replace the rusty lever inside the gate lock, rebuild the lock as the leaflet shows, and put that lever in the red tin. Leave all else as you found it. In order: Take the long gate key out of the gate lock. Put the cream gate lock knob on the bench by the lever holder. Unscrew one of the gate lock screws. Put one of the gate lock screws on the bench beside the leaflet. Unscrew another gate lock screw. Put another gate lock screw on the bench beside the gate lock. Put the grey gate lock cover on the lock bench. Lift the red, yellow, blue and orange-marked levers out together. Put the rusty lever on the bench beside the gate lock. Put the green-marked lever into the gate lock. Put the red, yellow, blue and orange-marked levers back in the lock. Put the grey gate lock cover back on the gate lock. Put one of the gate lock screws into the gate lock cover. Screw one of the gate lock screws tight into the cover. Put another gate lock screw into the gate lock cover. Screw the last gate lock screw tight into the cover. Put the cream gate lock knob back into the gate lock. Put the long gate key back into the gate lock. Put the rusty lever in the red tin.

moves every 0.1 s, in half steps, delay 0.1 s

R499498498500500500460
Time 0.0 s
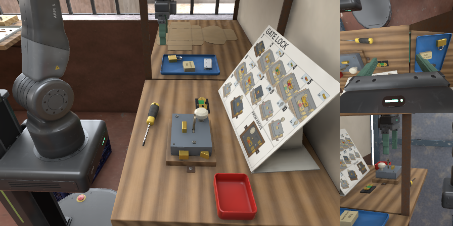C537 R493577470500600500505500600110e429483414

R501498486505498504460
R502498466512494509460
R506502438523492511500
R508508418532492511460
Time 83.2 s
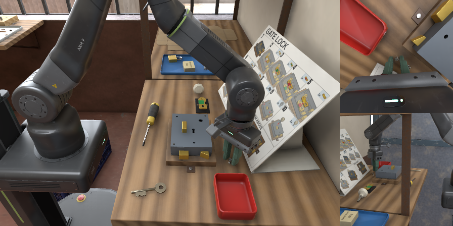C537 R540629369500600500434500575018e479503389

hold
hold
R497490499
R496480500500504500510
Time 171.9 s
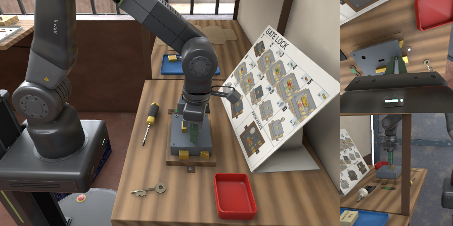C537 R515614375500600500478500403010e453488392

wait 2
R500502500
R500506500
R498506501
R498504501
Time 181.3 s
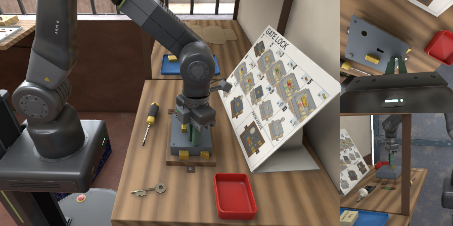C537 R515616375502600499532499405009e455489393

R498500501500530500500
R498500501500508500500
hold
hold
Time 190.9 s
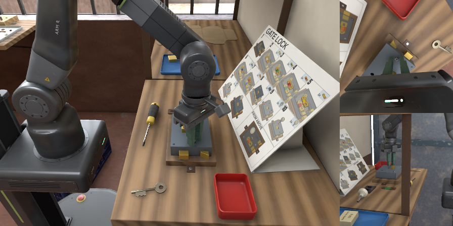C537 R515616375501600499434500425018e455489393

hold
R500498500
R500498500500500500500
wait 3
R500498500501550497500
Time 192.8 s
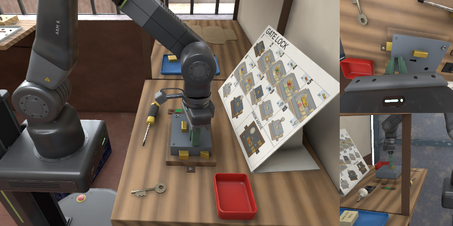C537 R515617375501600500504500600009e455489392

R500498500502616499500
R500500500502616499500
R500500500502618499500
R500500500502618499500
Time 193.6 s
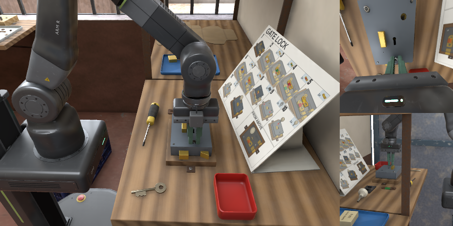C537 R515617375501600499597499474009e455489393

R500500500503618498500
R500500500502618499500
R500500500502610499510
R500500500500570500509
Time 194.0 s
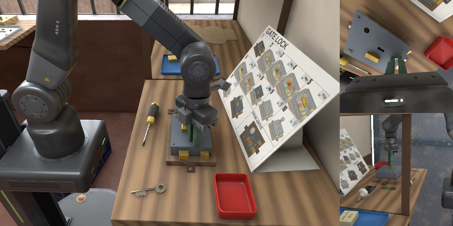C537 R515617375501600500541499409009e455489392

R500500500500530500500
hold
hold
hold
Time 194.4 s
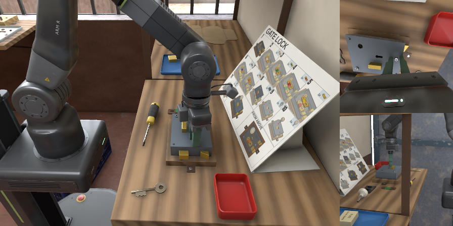C537 R515617375501600500518499402018e455489393

hold
hold
hold
R498498501499450498500
R498498501497400499500
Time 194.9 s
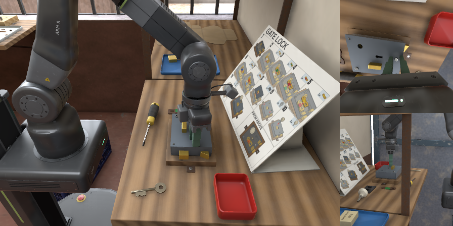C537 R515617375502600500534499406018e455489393

R497498499498384501500
R497500499498384501500
R499500498498384501500
R498498501498384501500
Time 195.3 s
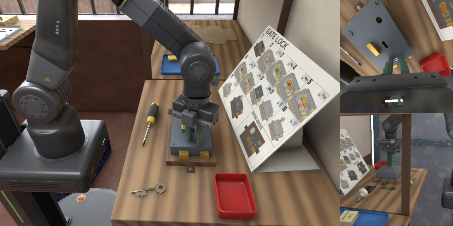C537 R515617375502600499594498467018e455489393

R498498501498384501500
R498498501497382499500
R498500501497382499500
R497500499498384501500
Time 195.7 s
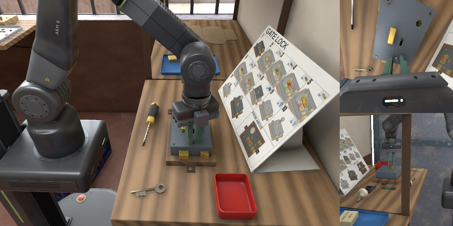C537 R515617375502600499585499553018e455489393

R499500498498384501500
R500498500498382501500
R498498501498382501500
R498498501498384501500
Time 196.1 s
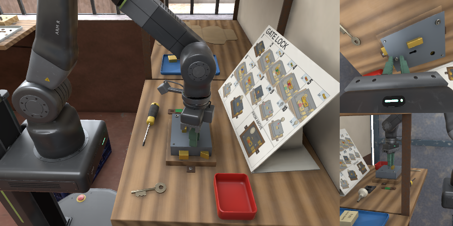C537 R515617375502600500512500599018e455489393

R497500499497384499500
R497500499497382499500
R498498501498382501500
R500498500498384501500
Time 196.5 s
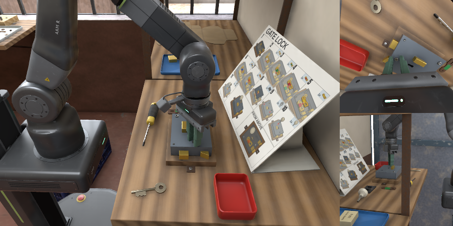C537 R515617375502600500430501571018e455489393

R500500500497384499500
R497500499497382499500
R497498499498382501500
R498498501498384501500
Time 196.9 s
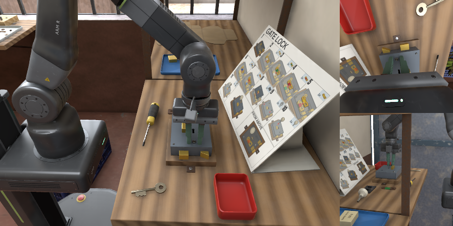C537 R515617375502600500401502490018e455489392

R498498501497384499500
R498500501497390499482
R498500501498428501500
R500498500500470500500
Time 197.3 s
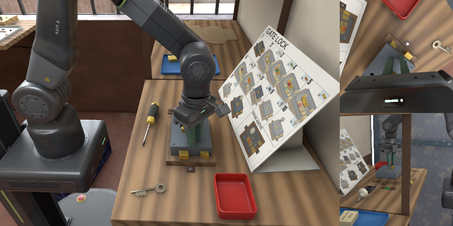C537 R515617375501600499434500425010e455489393

R500498500
hold
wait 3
R500498500500550500500
R500498500502600499500
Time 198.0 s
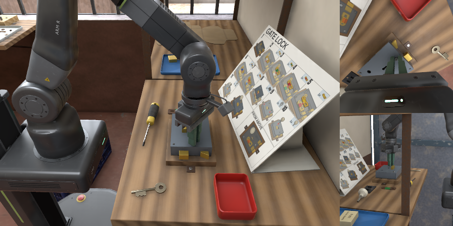C537 R515617375502600500433501426010e455489393

R500498500502616499500
R500498500502616499500
R500498500502616499500
R500498500502618499500
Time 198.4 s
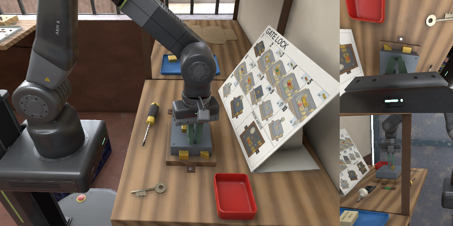C537 R515617375501600499400501504010e455489393

R500498500502618499500
R500498500502618499500
R500498500502618499500
R500498500502618499500
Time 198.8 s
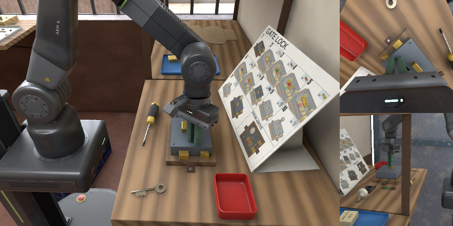C537 R515617375501600499441501581010e455489393

R500498500502618499500
R500498500501618497500
R500498500502616496500
R500498500503616498500
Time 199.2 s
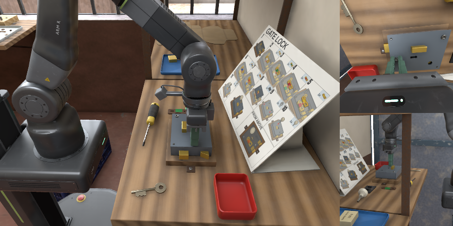C537 R515617375501600499526501596010e455489393

R500498500503618498500
R500498500502618499500
R500498500502616499500
R500498500502616499500
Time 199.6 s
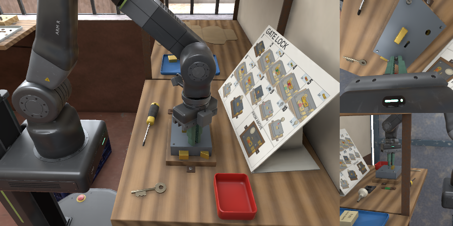C537 R515617375501600499592499540009e455489393

R500498500502618499500
R500498500503618498500
R500498500502618496500
R500498500501618497500
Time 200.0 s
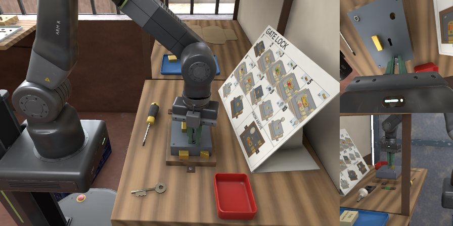C537 R515617375501600500588499453009e455489392

R500498500502616499500
R500498500502608499510
R500498500502572499509
R500498500502530499500
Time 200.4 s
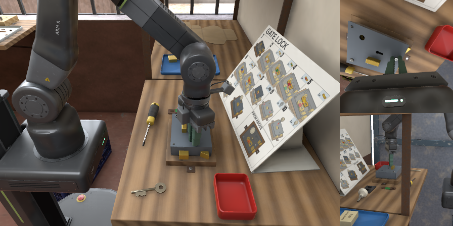C537 R515617375501600499526499403009e455489393

R500498500500508500500
hold
hold
hold
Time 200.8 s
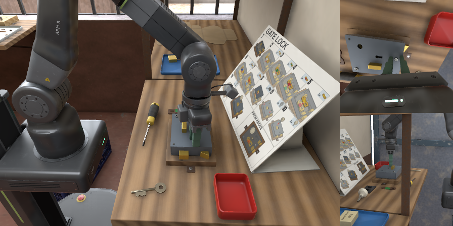C537 R515617375501600499519499402018e455489393

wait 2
R498498501499450498500
R498498501499400498500
R497498499498386501500
R497500499498384501500
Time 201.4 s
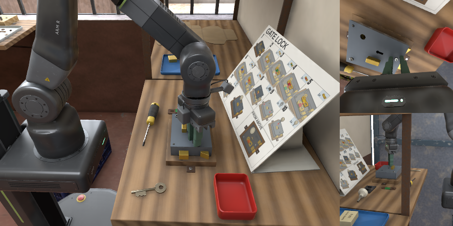C537 R515617375502600500562498422018e455489393

R498500501498382501500
R498500501498382501500
R500498500497384499500
R499498498497384499500
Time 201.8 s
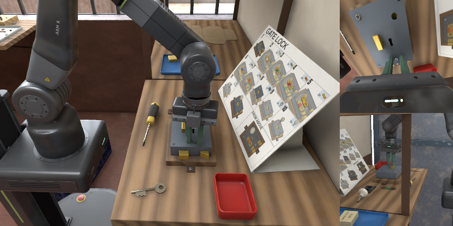C537 R515617375502600500600498500018e455489393

R497498499498382501500
R498500501498382501500
R498500501498384501500
R497498499498384501500
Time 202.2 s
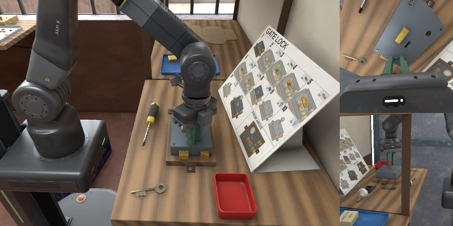C537 R515617375502600500563499578018e455489393

R497498499497382499500
R498500501497382499500
R498500501498384501500
R500498500498384501500
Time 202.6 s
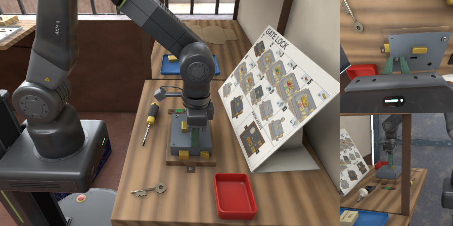C537 R515617375502600500478501598018e455489393

R500498500497382499500
R498498501497382499500
R497500499498384501500
R497500499498384501500
